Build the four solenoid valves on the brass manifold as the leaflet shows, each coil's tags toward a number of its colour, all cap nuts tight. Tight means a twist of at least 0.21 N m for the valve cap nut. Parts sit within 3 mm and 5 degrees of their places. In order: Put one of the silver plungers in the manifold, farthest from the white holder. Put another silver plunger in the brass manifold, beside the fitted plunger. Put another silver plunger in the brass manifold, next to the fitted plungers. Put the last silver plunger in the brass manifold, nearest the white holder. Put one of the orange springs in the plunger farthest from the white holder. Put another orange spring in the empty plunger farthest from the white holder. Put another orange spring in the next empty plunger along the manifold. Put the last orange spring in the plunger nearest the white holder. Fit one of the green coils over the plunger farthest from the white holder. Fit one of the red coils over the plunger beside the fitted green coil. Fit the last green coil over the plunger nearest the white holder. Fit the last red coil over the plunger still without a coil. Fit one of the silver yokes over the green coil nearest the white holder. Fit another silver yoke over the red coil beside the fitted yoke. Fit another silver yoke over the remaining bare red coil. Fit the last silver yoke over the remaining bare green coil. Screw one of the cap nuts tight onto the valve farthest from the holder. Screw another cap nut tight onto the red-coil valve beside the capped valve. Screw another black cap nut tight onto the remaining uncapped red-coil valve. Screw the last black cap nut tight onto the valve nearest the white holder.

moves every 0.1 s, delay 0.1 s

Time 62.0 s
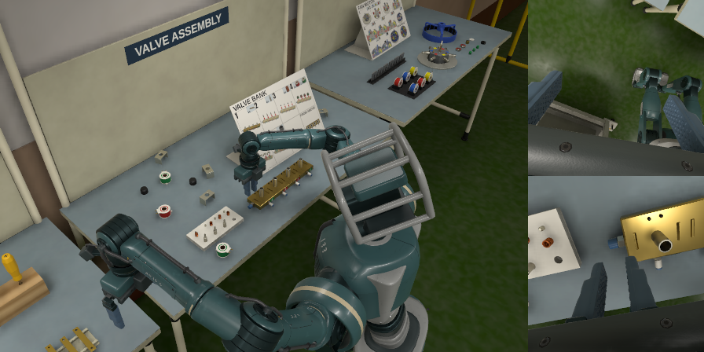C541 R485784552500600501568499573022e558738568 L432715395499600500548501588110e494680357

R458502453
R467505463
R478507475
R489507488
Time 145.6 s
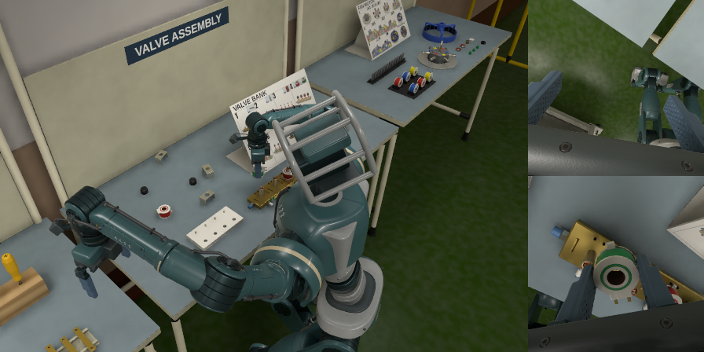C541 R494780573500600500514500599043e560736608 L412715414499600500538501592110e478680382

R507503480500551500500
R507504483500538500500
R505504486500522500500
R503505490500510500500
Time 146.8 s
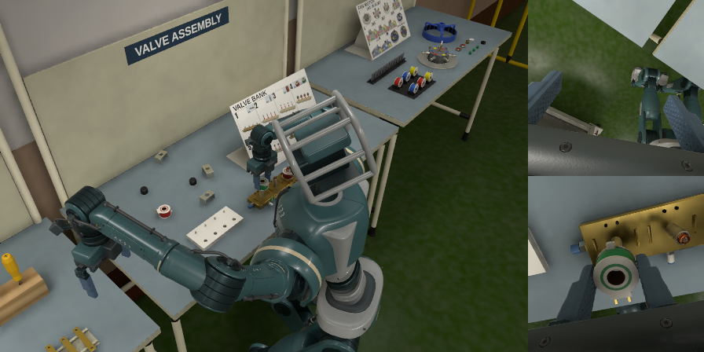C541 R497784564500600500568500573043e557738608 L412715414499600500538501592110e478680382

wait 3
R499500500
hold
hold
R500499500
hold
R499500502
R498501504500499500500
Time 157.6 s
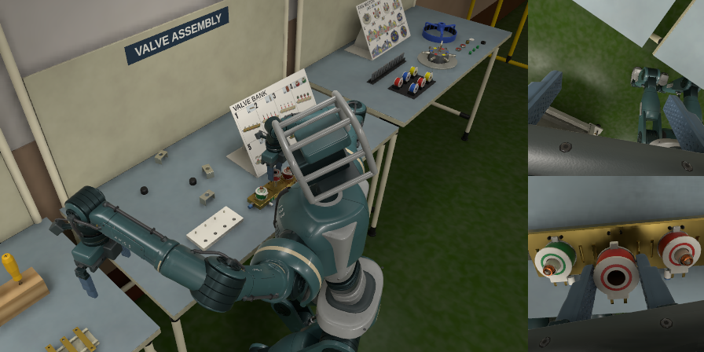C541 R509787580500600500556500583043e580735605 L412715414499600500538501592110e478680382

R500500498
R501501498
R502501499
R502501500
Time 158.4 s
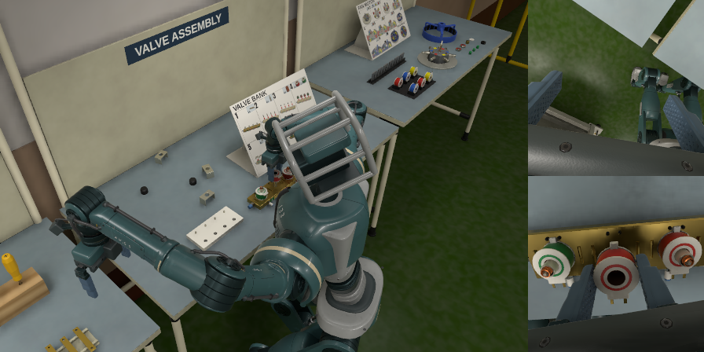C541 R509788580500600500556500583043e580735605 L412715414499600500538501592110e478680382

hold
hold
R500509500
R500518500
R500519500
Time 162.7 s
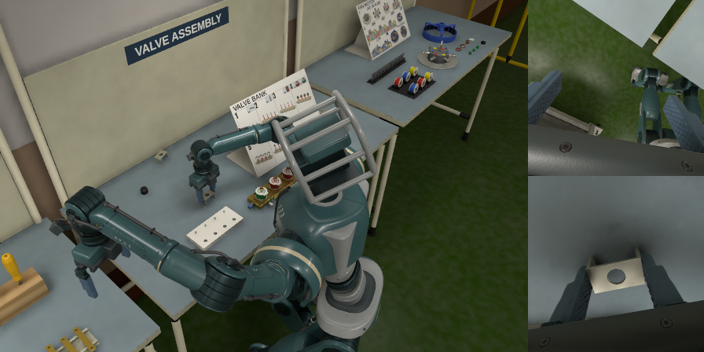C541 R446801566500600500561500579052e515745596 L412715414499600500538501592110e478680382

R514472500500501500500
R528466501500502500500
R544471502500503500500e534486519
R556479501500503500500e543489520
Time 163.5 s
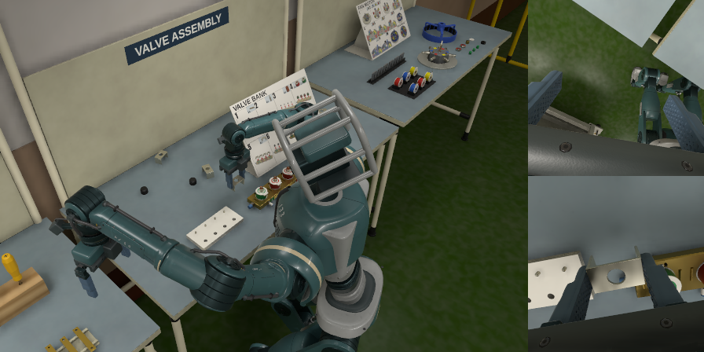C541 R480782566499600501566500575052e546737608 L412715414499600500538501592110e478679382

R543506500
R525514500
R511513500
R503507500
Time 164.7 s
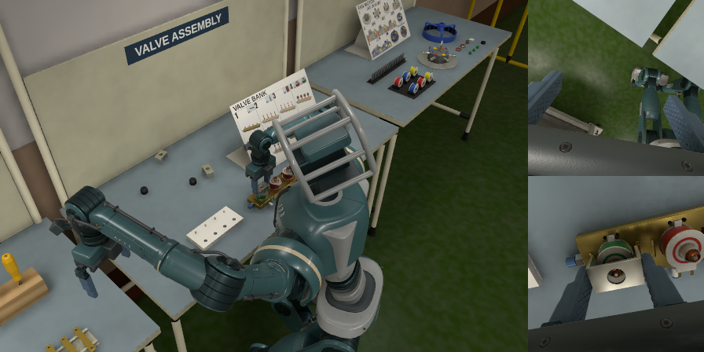C541 R496792566500600501567500574052e558739608 L412715414499600500538501592110e478680382

R499504501
R499502500
R500501499
R501501499
R502501499
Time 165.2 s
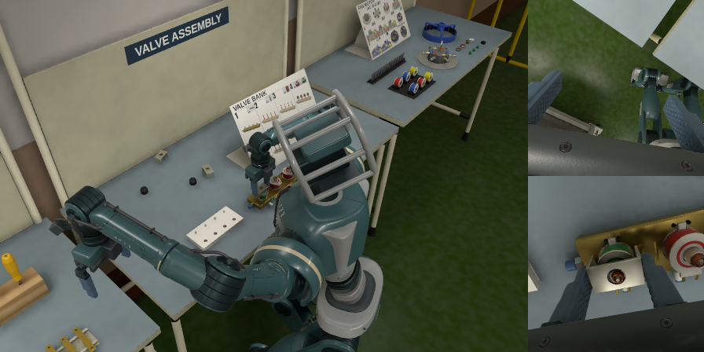C541 R496793566500600501567500574052e558740608 L412715414499600500538501592110e478679382

R502501500
R501501501
R500502501
R499502500
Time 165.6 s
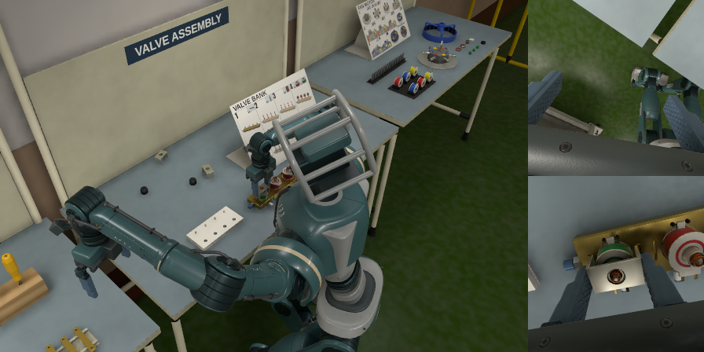C541 R496793566500600501567500574052e558740608 L412715414499600500538501592110e478680382

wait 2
R500500500
hold
R500501500
R500503500
R500505500
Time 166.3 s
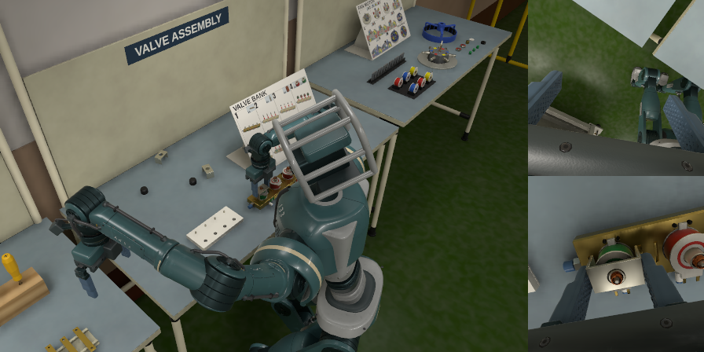C541 R496794566500600501567500574052e558740608 L412715414499600500538501592110e478680382

R500504500
R500502500499500500510
R500501500499500500509
hold
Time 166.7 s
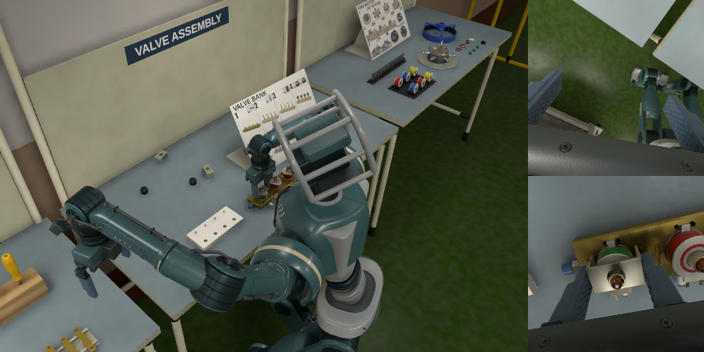C541 R496796566500600500567500574056e558741608 L412715414499600500538501592110e478679382

hold
R500498500
R500488500
R498477502500498500500
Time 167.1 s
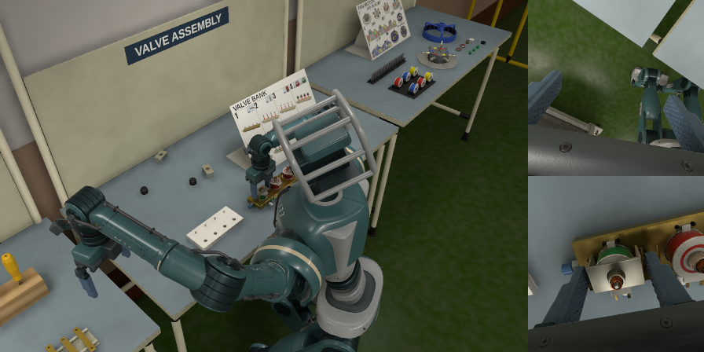C541 R496795566500600500567500574061e558740608 L412715414499600500538501592110e478680382

R485476511500490500500
R470481520500480500508
R459489528500471500500e473497499
R453496532500464500500e470499498
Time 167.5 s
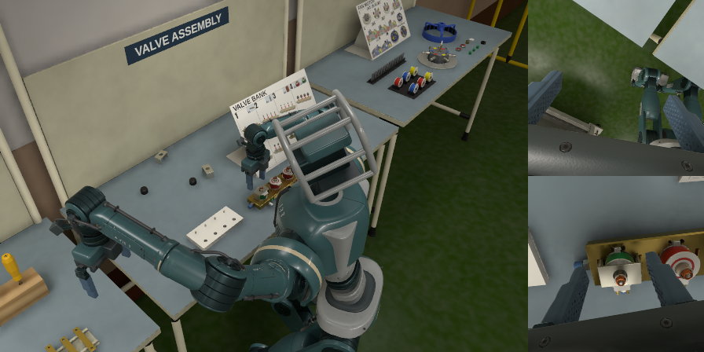C541 R487786572500600500550501586069e551738608 L412715414499600500538501592110e478680382

R450499535500462500500e466500496
R450500535500462501500e465501494
R450500535500461501500e464500492
R450501535501462501500e461499489
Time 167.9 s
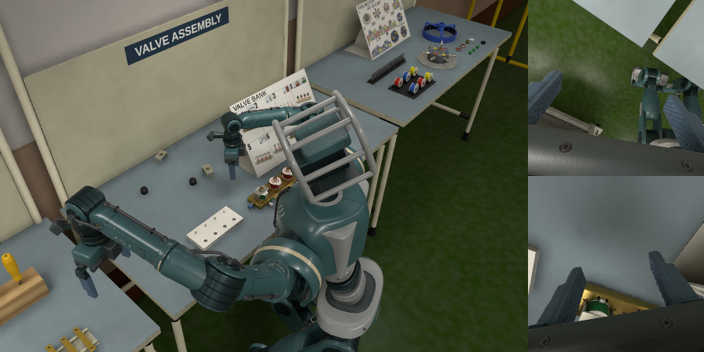C541 R469785585501600499504501600069e540739607 L412715414499600500538501592110e478680382

R451504534501467501500e459500486
R455509531501474501500e461500484
R468515522501485501500
R482519512
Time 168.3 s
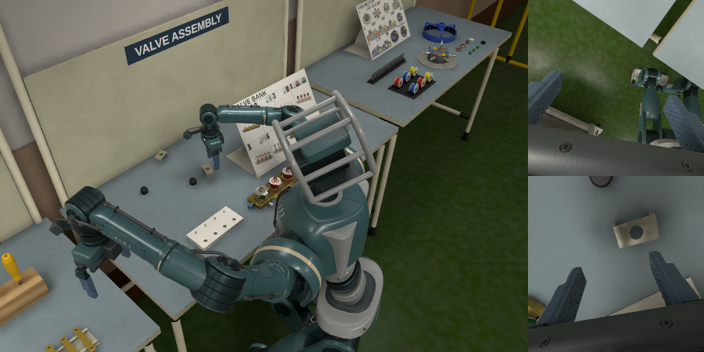C541 R448787600501600499456501590069e523738601 L412715414499600500538501592110e478680382

R493515506501499501500
R498508503
hold
hold
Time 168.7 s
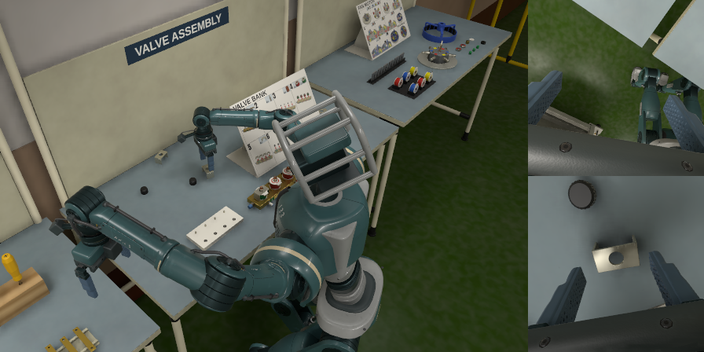C541 R444792603500600500451500587069e518740599 L412715414499600500538501592110e478680382

hold
R500510500500501500500
R500520500
R500521500500501500500
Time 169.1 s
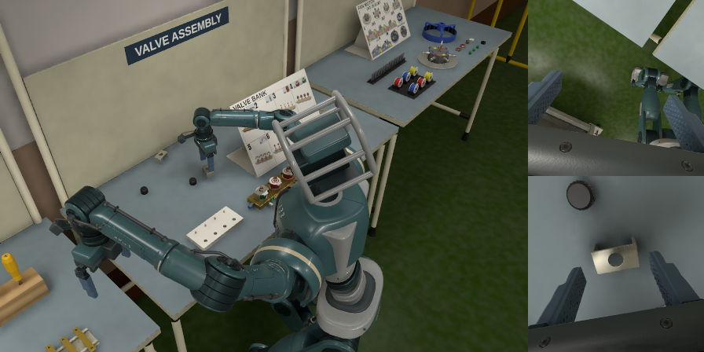C541 R444795603500600500452500588069e519742599 L412715414499600500538501592110e478680382

R500515500500501500492
R500508499
R500504499500500500479
R500501500
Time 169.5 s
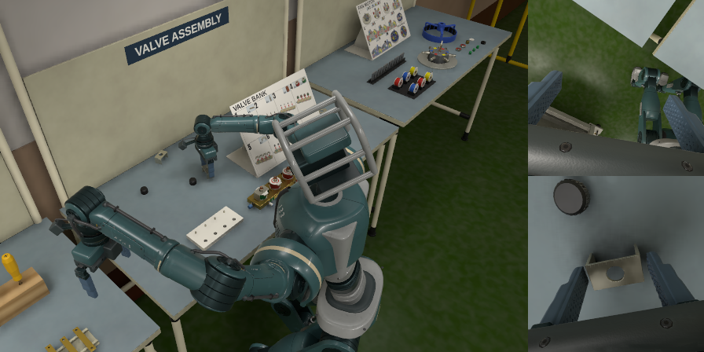C541 R444801603500600500453500588057e518744598 L412715414499600500538501592110e478680382

hold
hold
R500499500
R500492500
R502483499500501501500
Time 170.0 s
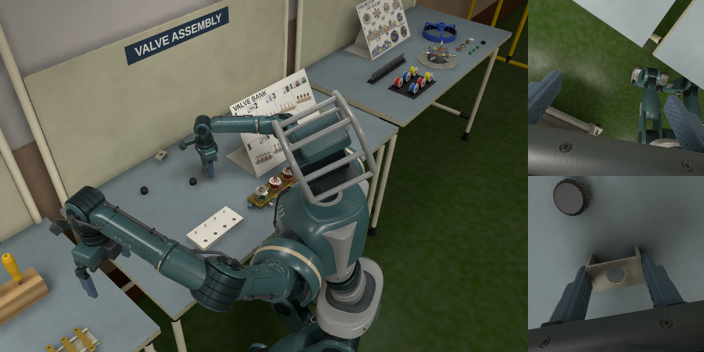C541 R444801603501600500453500588052e518744598 L412715414499600500538501592110e478680382

R515473495500510500500
R530468490500520500500e528487515
R546473485500529500500e544488519
R558483480500535499500
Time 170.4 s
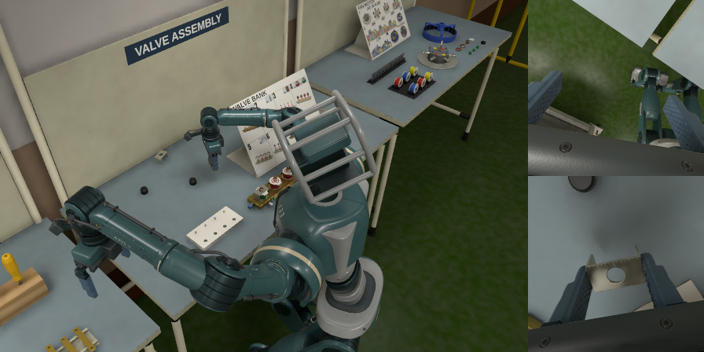C541 R455788599499600501478499598052e531739604 L412715414499600500538501592110e478680382

R562489479499537499500
R563491478499538499500
R563491478499538499500
R563491478499537499500
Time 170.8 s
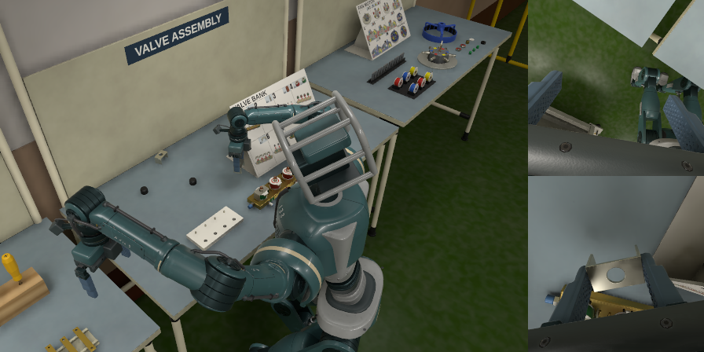C541 R482784590499600501533500594052e555738608 L412715414500600500538501592110e478680382

R563493478499533499500
R559497479499527499500
R544506484499516499500
R527514490
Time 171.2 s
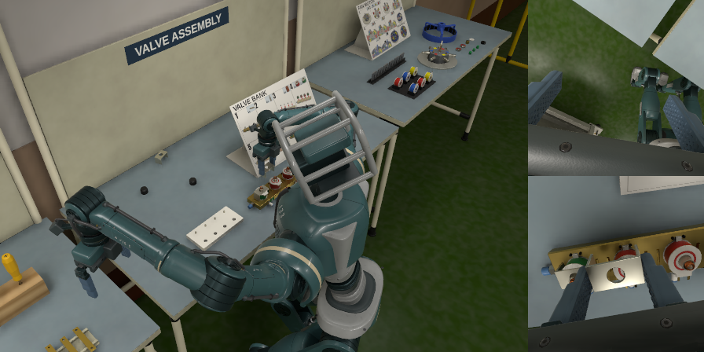C541 R506783581499600500566500575052e577736606 L412715414499600500538501592110e478680382

R513513496500501499500
R504507499
hold
hold
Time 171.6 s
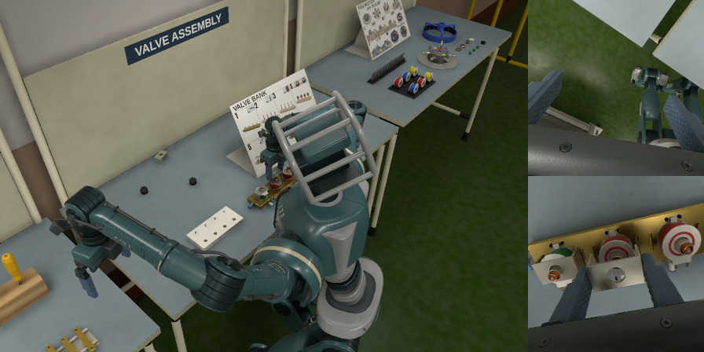C541 R509786580500600500567500574052e580735605 L412715414499600500538501592110e478680382

hold
R501506500500501500500
R501512500
R501514500500501500500
R501511500
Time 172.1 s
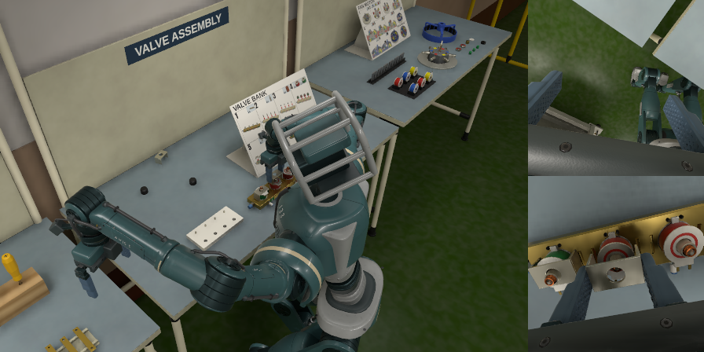C541 R509789580500600500568500574052e580736605 L412715414499600500538501592110e478680382

R500507501
R499504501
R499502500
R500501498
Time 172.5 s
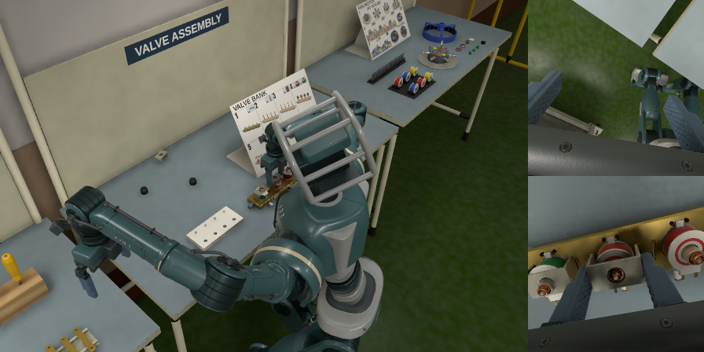C541 R509793580500600500568500573052e580736605 L412715414499600500538501592110e478680382

R501501498
R502501499
R502501501
R501501502
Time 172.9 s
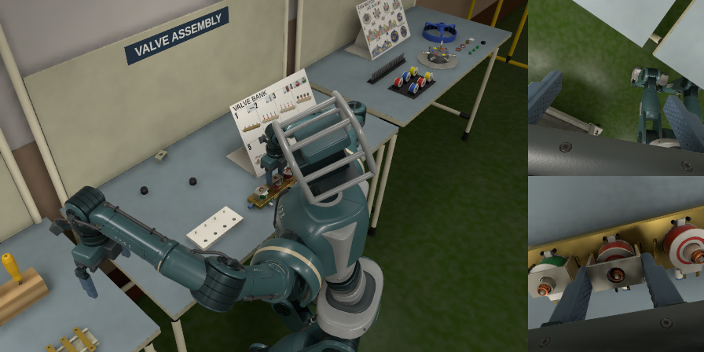C541 R510793580500600501568500573052e581736605 L412715414499600500538501592110e478680382

R499502501
R499502500
hold
hold
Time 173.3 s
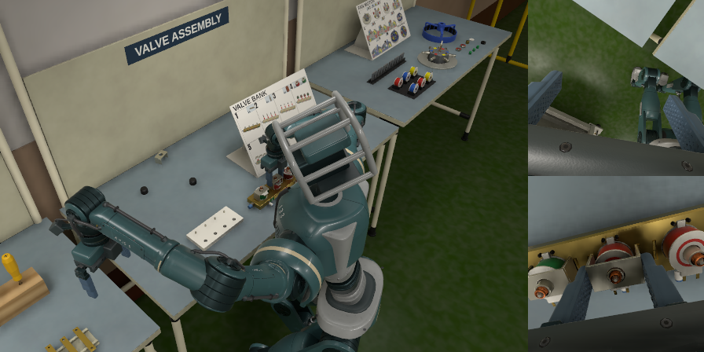C541 R509794580500600500568500573052e580736605 L412715414499600500538501592110e478680382

R500503500
R500505500
R500504500
R500502500500500500510
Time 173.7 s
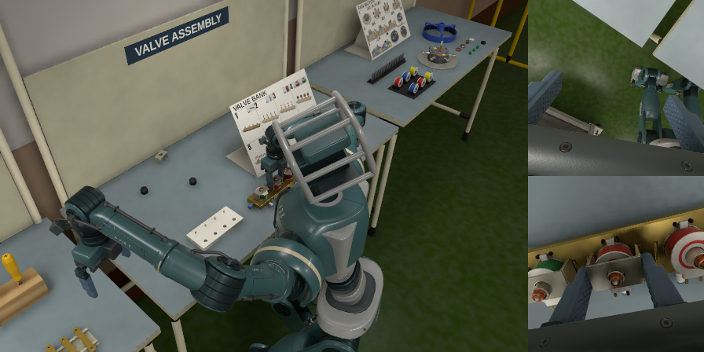C541 R510795580500600500568500573052e580736605 L412715414499600500538501592110e478680382

R500501500500500500509
hold
hold
R500499500
R500489500
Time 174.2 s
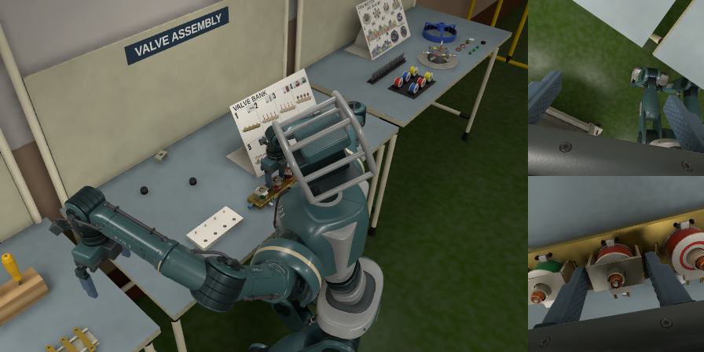C541 R509795580500600500568500573061e580736605 L412715414499600500538501592110e478680382

R500478500
R500472500
R501471500
R500476500
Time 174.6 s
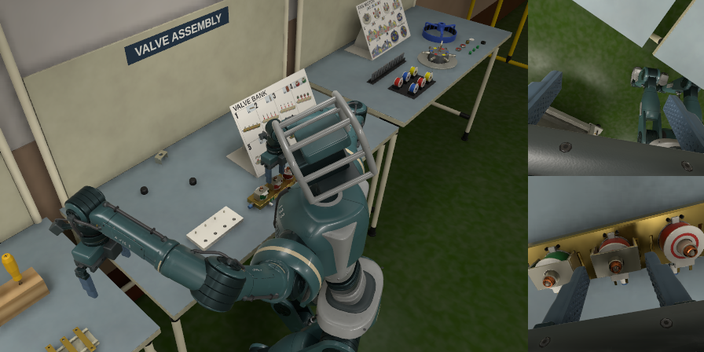C541 R510786580500600500568500573061e580735605 L412715414499600500538501592110e478680382

R500484500
R500493500
hold
hold
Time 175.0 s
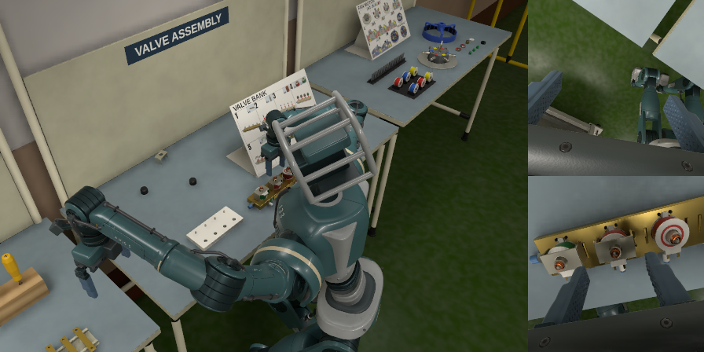C541 R510780580500600500568500573061e580735605 L412715414499600500538501592110e478680382

B501500501
B503498511
B508495527
B514491544
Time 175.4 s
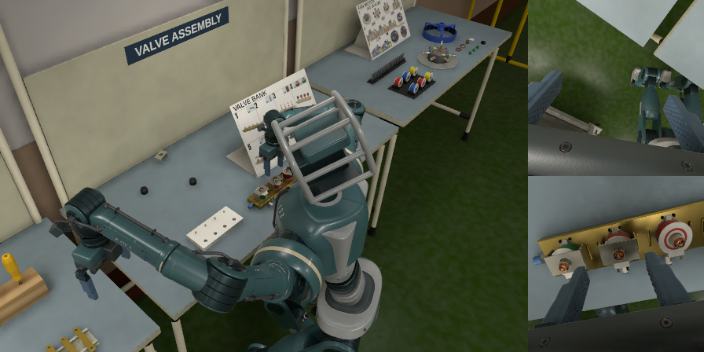C541 R507780580500600500566500575061e578735606 L413715411499600500536501593110e478680382

B518489556
B519489559
B518490554
B514492542
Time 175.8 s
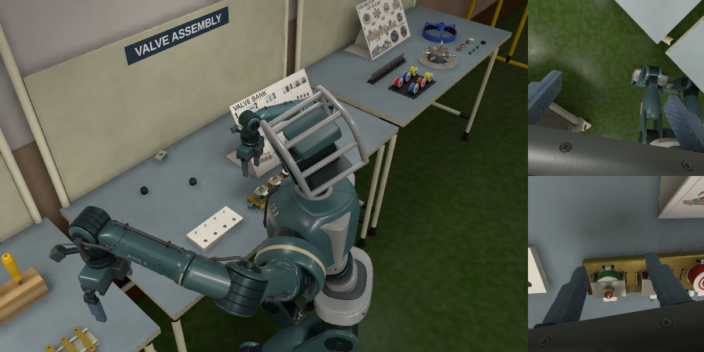C541 R482780579500600500552500586061e545735618 L420715396499600500519501598110e491680379

B508495525
hold
hold
hold
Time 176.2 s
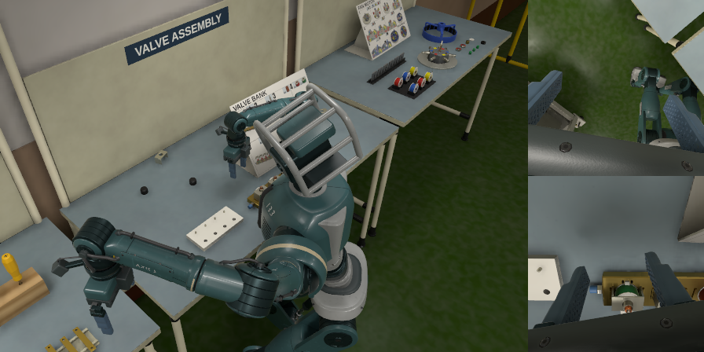C541 R476780578500600500548500588061e537735619 L422715393499600500514501599110e494680378

hold
hold
hold
R493495504501500501508
R483489510501499503500
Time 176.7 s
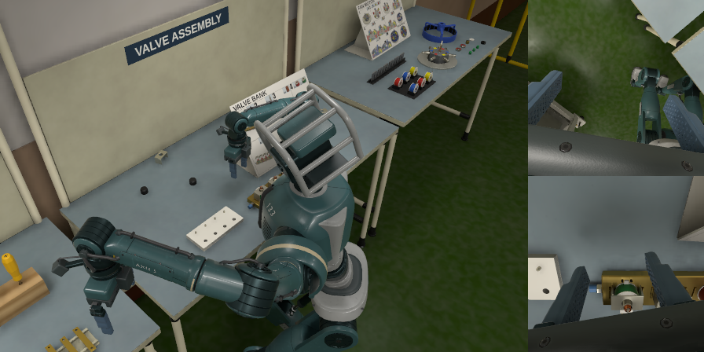C541 R476780578500600500548500588061e537735619 L422715393500600499515501599110e494680378

R468482519502499505500
R455477527503499506500
R446478530504498507500
R442483532504498507500
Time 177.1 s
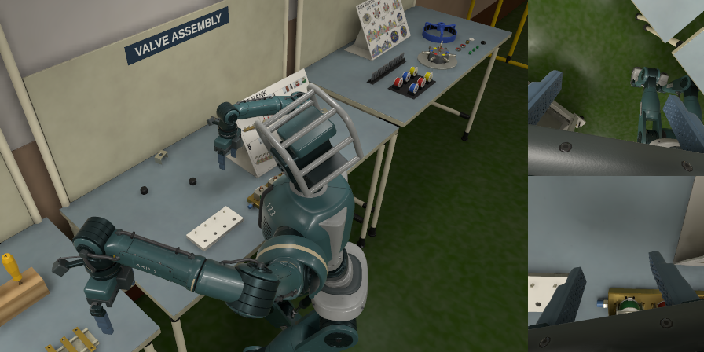C541 R460771588492600504547500589069e527736619 L422715393500600499515501599110e494680378

R441489534504498508500
R440494535504498508500e468500495
R439497535504499508500e467499492
R439499535504499508500e466500490
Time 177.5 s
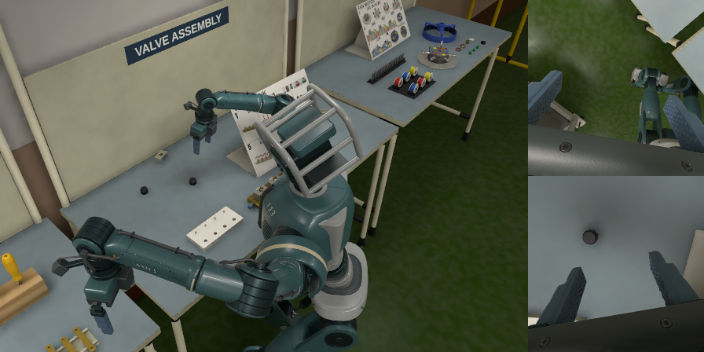C541 R435767602482598508544500590069e511736616 L422715393499600499515501599110e494680378

R439501535505498509500e463501487
R439502535505498509500e464500485
R441508534504499508500
R445517532504499508500
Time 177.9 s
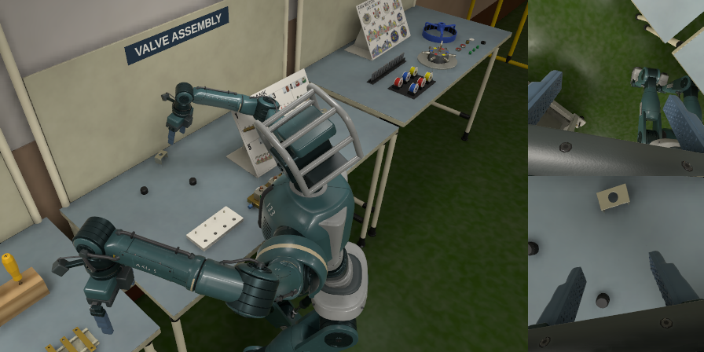C541 R409768618471595513542500591069e495736609 L422715393499600499515501599110e494680378

R460536523503499506500
R478551514
R491549506501500502500
R497538502
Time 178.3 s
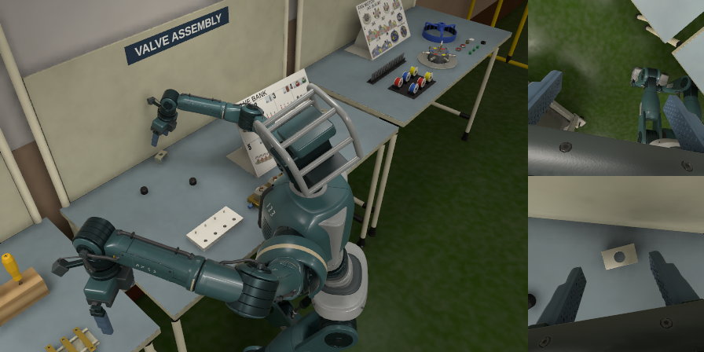C541 R395784626466593515541500591069e487743604 L422715393499600499515501599110e494680378

R500522500
R500509500
R500502500
hold
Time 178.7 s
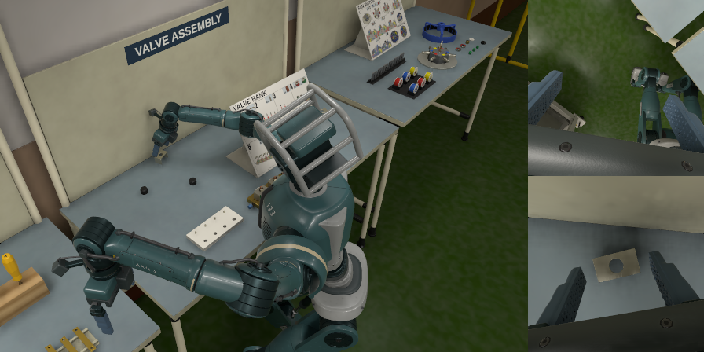C541 R394792626465592516541500591069e487745604 L422715393500600499515501599110e494680378

hold
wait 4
R501500501
hold
hold
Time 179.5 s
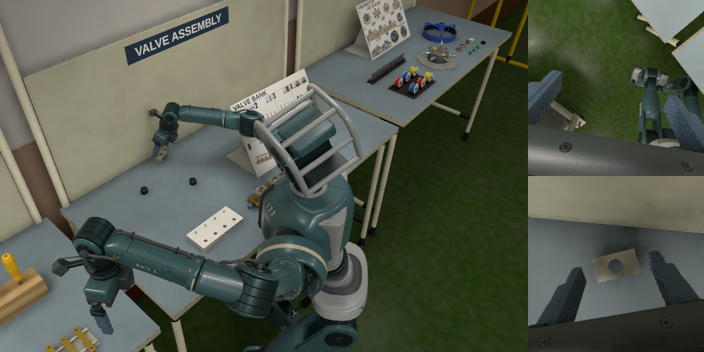C541 R395792627465592516541500591069e488745604 L422715393500600499515501599110e494680378

hold
R501500497498500495500
R502500495496500491500
R502499493496500489500
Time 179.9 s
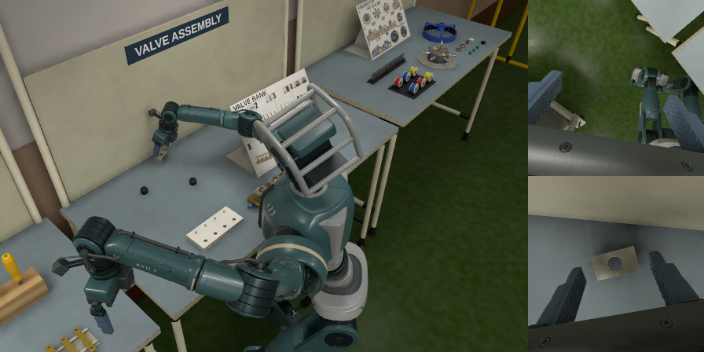C541 R395792625471595513541500591069e484744602 L422715393500600499515501599110e494680378

R502499494496500489500
R502499494495500489500
R502500495495500489500
R502499495497500491500
